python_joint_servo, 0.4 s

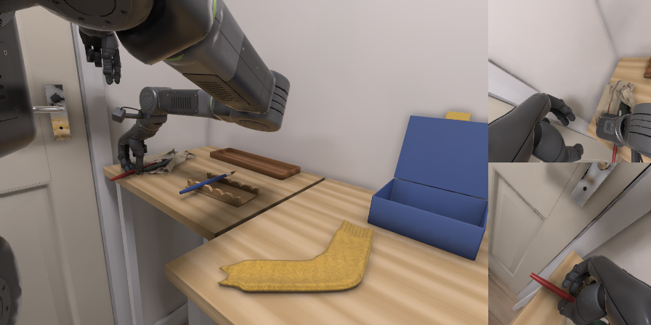R joints 58 41 -69 88 68 -51 -3, 537 -148 15, 0 0 -100, 70 71 0, 20, tips 16 30 125, 24 64 126, 6 64 125, -10 40 66, -22 39 60. L joints 101 -3 -86 75 61 -90 80, 520 -119 260, 0 1 -100, -100 -5 0, 38, tips 15 -20 125, 23 -74 126, 6 -73 126, -10 -40 66, -21 -39 60. Torso joints 328. Base. Camera -242 -285 273, 93 -22 -30, -22 -97 3
right.servo_j([1.019, 0.711, -1.205, 1.532, 1.179, -0.885, -0.055])
right.gripper.move(0.020)
right.move_thumb(0.016, 0.030, 0.125)
right.move_index(0.024, 0.064, 0.126)
right.move_middle(0.006, 0.064, 0.125)
right.move_ring(-0.010, 0.040, 0.066)
right.move_little(-0.022, 0.039, 0.060)
left.servo_j([1.755, -0.057, -1.498, 1.316, 1.073, -1.572, 1.396])
left.gripper.move(0.038)
left.move_thumb(0.015, -0.020, 0.125)
left.move_index(0.023, -0.074, 0.126)
left.move_middle(0.006, -0.073, 0.126)
left.move_ring(-0.010, -0.040, 0.066)
left.move_little(-0.021, -0.039, 0.060)
torso.move(0.328)
base.move(0.000, 0.000, 0.000)

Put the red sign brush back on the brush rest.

right.servo_j([1.020, 0.710, -1.202, 1.514, 1.190, -0.880, -0.078])
right.move_thumb(0.014, 0.029, 0.124)
right.move_ring(-0.010, 0.041, 0.065)
right.move_little(-0.021, 0.039, 0.060)
left.servo_j([1.756, -0.056, -1.497, 1.318, 1.073, -1.573, 1.397])
left.move_index(0.023, -0.074, 0.125)
left.move_middle(0.007, -0.074, 0.126)
left.move_little(-0.021, -0.040, 0.060)
